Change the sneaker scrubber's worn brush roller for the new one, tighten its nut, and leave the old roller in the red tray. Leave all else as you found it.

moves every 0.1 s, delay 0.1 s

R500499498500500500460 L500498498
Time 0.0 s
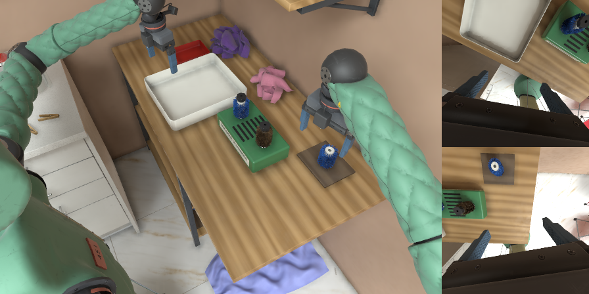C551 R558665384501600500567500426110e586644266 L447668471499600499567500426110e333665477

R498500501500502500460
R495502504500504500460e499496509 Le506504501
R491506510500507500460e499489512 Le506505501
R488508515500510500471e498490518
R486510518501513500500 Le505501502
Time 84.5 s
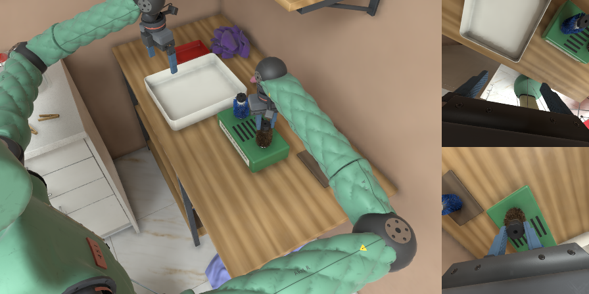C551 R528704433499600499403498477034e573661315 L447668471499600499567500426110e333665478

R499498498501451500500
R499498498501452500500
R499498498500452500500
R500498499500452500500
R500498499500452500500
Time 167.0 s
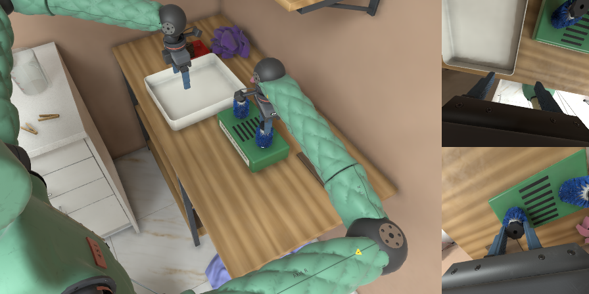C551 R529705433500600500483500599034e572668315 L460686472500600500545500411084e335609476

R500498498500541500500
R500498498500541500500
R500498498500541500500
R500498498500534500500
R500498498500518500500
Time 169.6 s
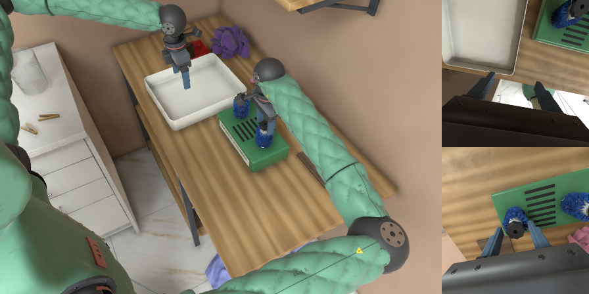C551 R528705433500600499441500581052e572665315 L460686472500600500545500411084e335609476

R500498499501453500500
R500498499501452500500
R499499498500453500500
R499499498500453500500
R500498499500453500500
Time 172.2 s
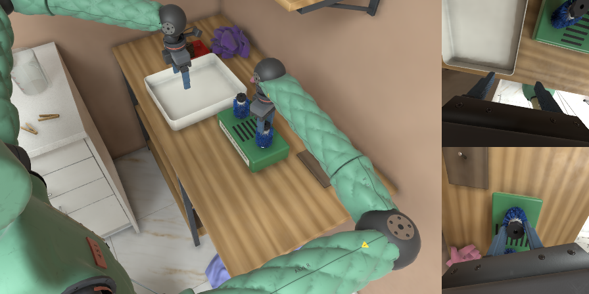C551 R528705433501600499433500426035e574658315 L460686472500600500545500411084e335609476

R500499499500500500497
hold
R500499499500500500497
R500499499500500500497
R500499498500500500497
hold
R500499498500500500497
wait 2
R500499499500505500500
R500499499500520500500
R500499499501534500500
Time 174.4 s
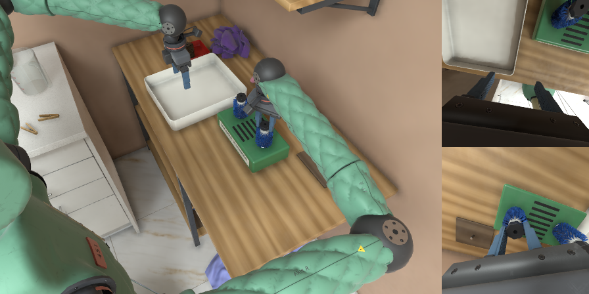C551 R528705433500600499419500559034e573664315 L460686472500600500545500411084e335609476

R500498498500541500500
R499498499500541500500
R499498499500541500500
R499498499500541500500
R500498498500541500500
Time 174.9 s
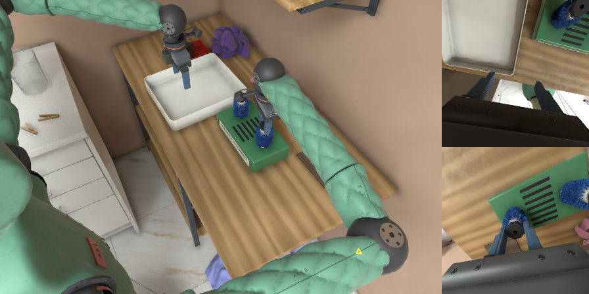C551 R529705433500600500480500598034e572667316 L460686472500600500545500411084e335609476

R500498498501541500500
R500498498500542500500
R500498498500541500500
R500498498500536500500
R500498499500521500500
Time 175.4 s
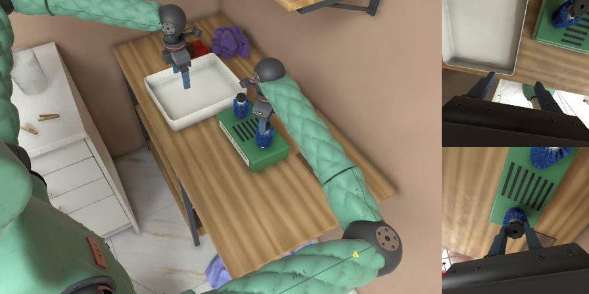C551 R529705433500600500558500582034e570672316 L460686472500600500545500411084e335609476

hold
R500498498500501500500
hold
hold
R500499498500500500518
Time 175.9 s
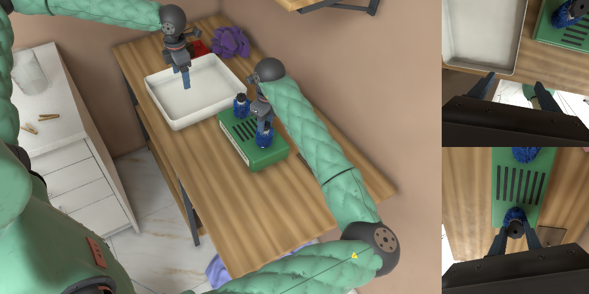C551 R529705433500600500567500574034e570673316 L460686472500600500545500411084e335609476

hold
hold
R500498499
hold
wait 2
R500498499500486500500
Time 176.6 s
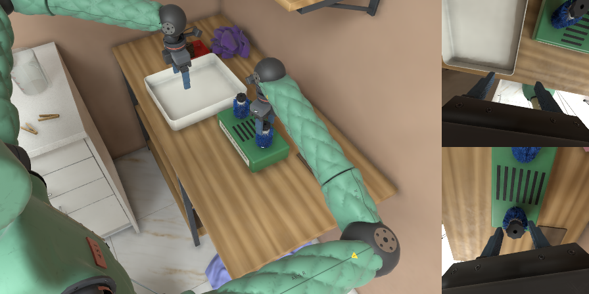C551 R529705433500600500567500574052e570673316 L460686472500600500545500411084e335609476

R499498498500467500500
R499498498500456500500
R500499498500453500500
R501499499500452500500
R500499499500453500500
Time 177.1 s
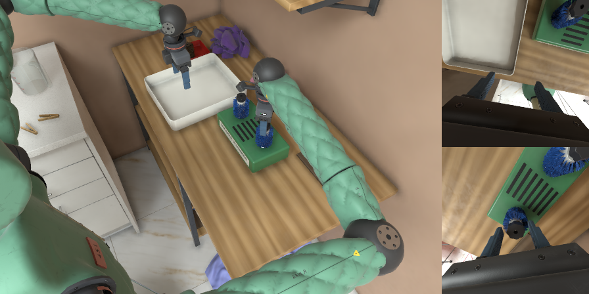C551 R529705433500600500510500600052e571668316 L460686472500600500545500411084e335609476

R500498499500452500500
R500498499500453501500
R500498498500453501500
R500498498501452500500
R500498498501453500500
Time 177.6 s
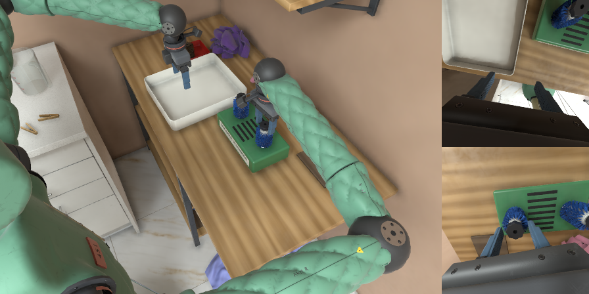C551 R528705433500600499431500572052e573664315 L460686472500600500545500411084e335609476

R499499499500452500500
R499499499500452500500
R499498499500453500500
R500498499500454500500
R500498499500454500500
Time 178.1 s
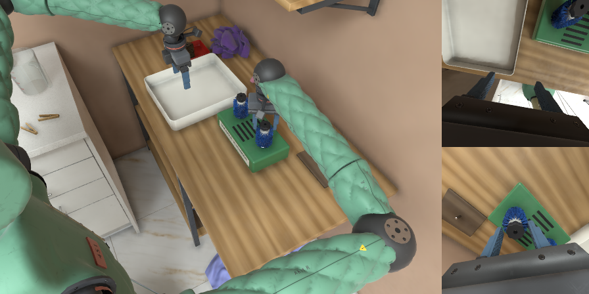C551 R528705433500600500400500502052e573661315 L460686472500600500545500411084e335609476

R500499498500452500500
R500498498500452500500
R500498498500463500500
R500498499500481500500
hold
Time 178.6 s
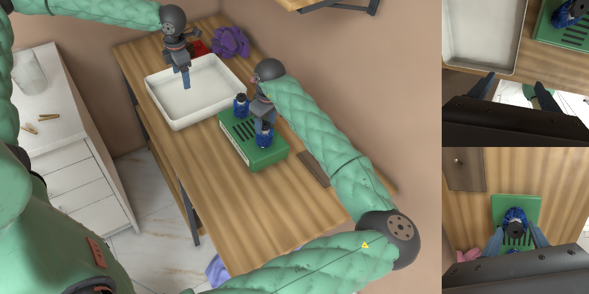C551 R528705433501600500432500427052e574658315 L460686472500600500545500411084e335609476

hold
hold
hold
R500498498500500500497
hold
R500498499500500500497
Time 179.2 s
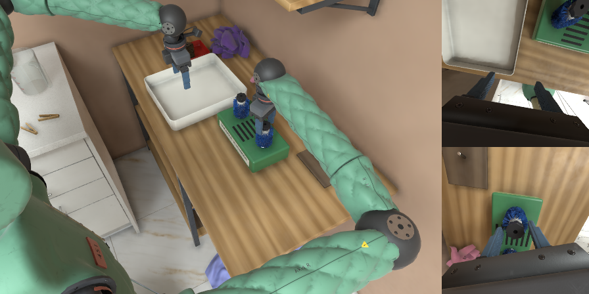C551 R528705433501600500433500426049e574658315 L460686472500600500545500411084e335609476

hold
R499499498501500500497
R499499498
R500499498500500500497
hold
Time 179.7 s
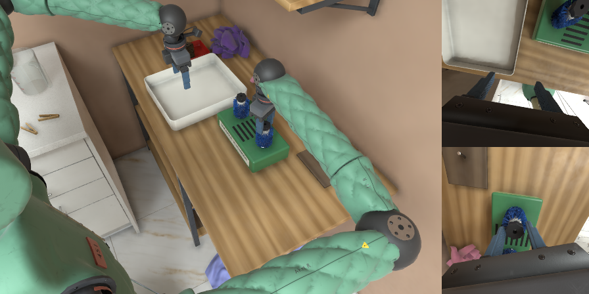C551 R528705433501600500433501426043e574658314 L460686472500600500545500411084e335609476

R500498499500500500497
hold
R500498499500500500497
hold
R500499498500500500497
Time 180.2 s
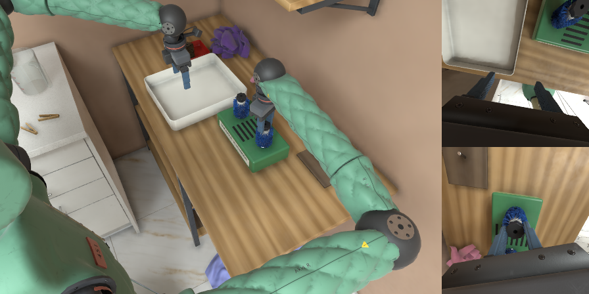C551 R528705433501600499433500426034e574658315 L460686472500600500545500411084e335609476

hold
R500499498500500500497
R500499499500500500497
R500499499500500500497
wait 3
R500499498501509500497
R500498498501525500500
R500498499500537500500
R500498499500540500500
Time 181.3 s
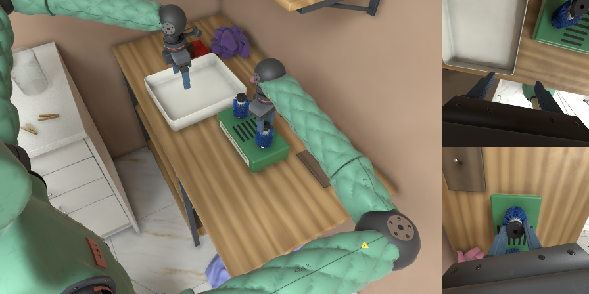C551 R528705433500600500422500438034e574659315 L460686472500600500545500411084e335609476

R500498499501541500500
R500498498501542500500
R500498498500541500500
R500498498500541500500
R500498498500540500500
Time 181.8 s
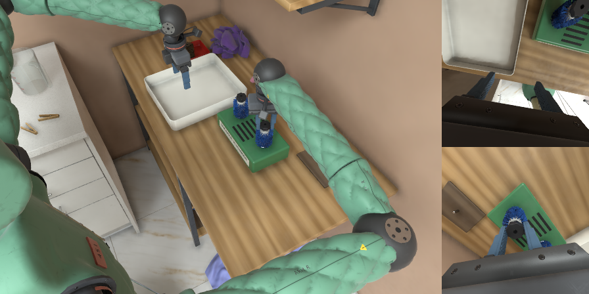C551 R528705433500600500400500508034e573661315 L460686472500600500545500411084e335609476

R500498498500541500500
R500498498500541500500
R500498499500541500500
R500498499501541500500
R500498499501541500500
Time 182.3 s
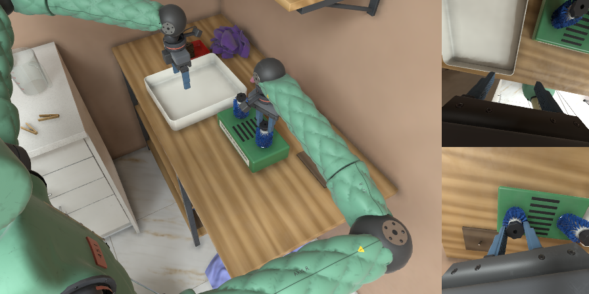C551 R528705433500600500437500578034e572665315 L460686472500600500545500411084e335609476

R500498498500542500500
R500498498500541500500
R500498499500541500500
R500498499500541500500
R500498499500541500500
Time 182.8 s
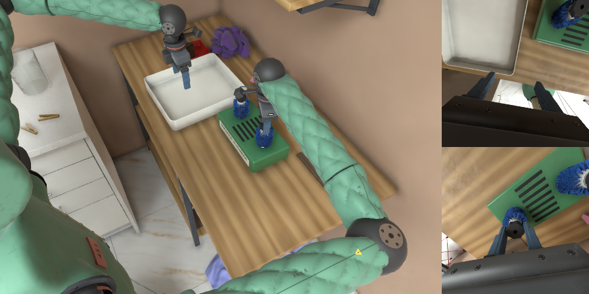C551 R529705433500600500500500600034e572668316 L460686472500600500545500411084e335609476

R500498498500541500500
R500498498500541500500
R500498498500532500500
R500498498500516500500
hold
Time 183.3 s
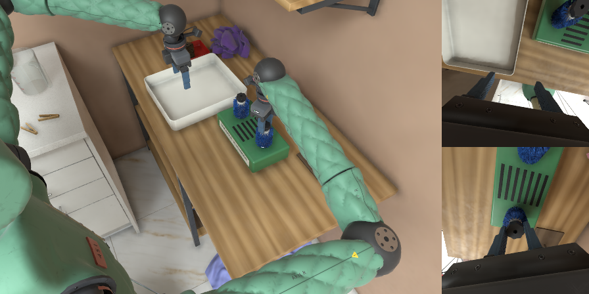C551 R529705433500600500567500574034e570673316 L460686472500600500545500411084e335609476

R500498498500500500500
hold
R500498498500500500518
hold
hold
hold
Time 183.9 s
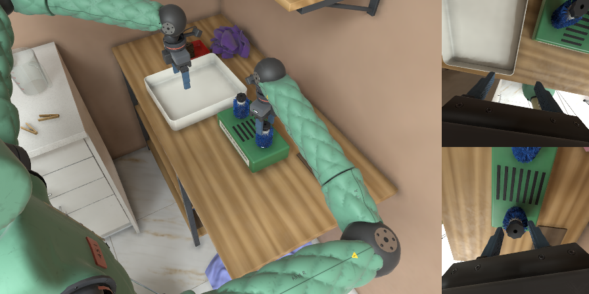C551 R529705433500600500567500574052e570673316 L460686472500600500545500411084e335609476

R500499499
hold
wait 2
R499498498500490500500
R499498499500471500500
R500498499500458500500
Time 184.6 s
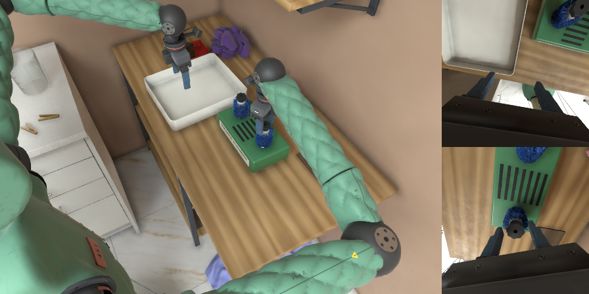C551 R529705433500600500553500585052e571671316 L460686472500600500545500411084e335609476

R500499499500453500500
R500499498500453500500
R500498498500453500500
R500498499500452500500
R500498499500452500500
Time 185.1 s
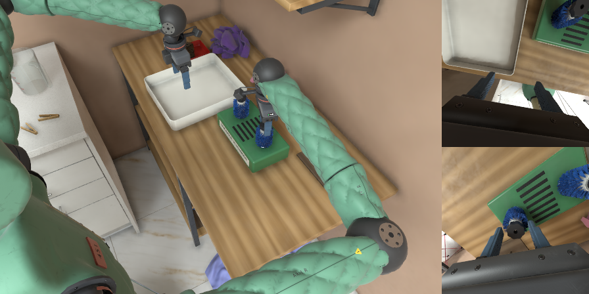C551 R529705433501600499470501595052e572666316 L460686472500600500545500411084e335609476

R500499499500453501500
R500498499500452501500
R500498499501453500500
R500498498501453500500
R500499498500452500500
